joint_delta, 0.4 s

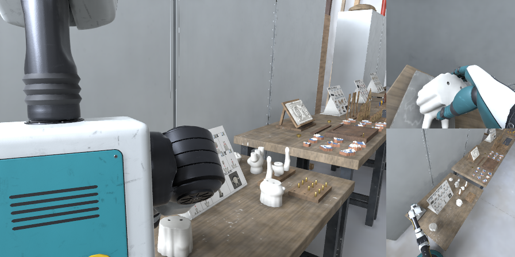R joints 54 -6 70 6 -75 -15, 712 -147 138, 11 2 -99, 94 31 11, 92, tips 15 1 126, 21 108 123, 4 107 125, -12 106 122, -28 106 101. Torso joints 256. Base. Camera -389 -26 585, 91 -35 -22, -35 -93 1

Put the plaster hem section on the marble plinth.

R497500494499510498485t498527501i499489503m500490501r501496501 B500500500
